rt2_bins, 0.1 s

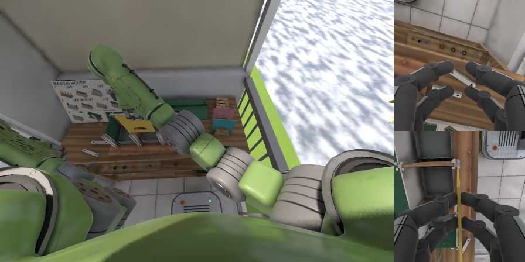R 474 250 350, -1 -1 -100, -100 0 1, 0, tips 18 -7 145, 18 7 146, -18 7 146, -18 -7 146. L 330 644 230, 0 0 -100, -24 97 0, 13, tips 19 14 146, 18 -15 146, -18 -14 146, -18 15 147. Base. Camera 95 4 837, 50 -3 -86, -5 -100 0

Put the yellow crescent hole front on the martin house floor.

0 129 127 128 128 128 128 255 128 128 128 128 128 128 128 128 128 128 128 128 129 127 128 128 128 128 228 128 128 128 128 128 128 128 128 128 128 128 128 128 128 128
